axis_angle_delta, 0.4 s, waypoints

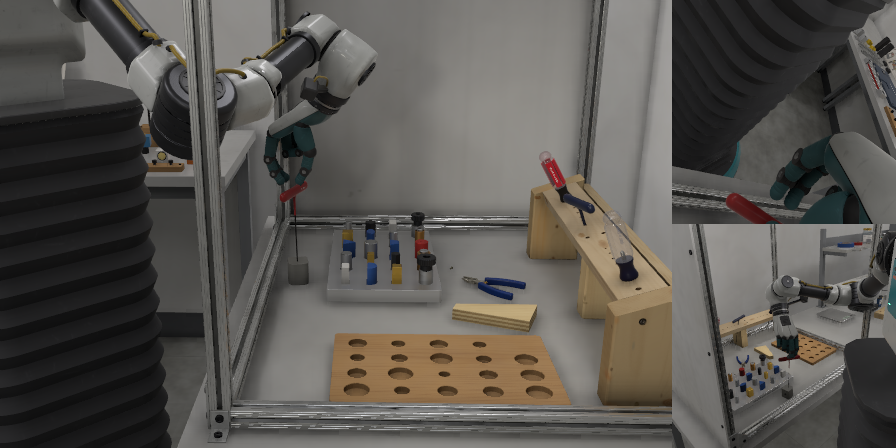R 303 -310 973, 4 1 -100, -40 91 -1, 17, tips 16 34 122, 23 66 124, 6 66 123, -10 40 65, -21 40 59. Base. Camera -455 -1327 1315, 61 73 -32, 77 -64 -1

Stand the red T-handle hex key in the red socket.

position: 0.1 0.1 -1.7; rotation: 0.38 0.36 -0.85 0.2; gripper: 3.0; thumb: -0.1 -0.9 0.3; index: 0.1 0.3 0.2; middle: 0.0 0.4 0.2; ring: 0.0 0.0 0.1; little: 0.0 0.0 0.0
base: 0.0 0.0 0.0
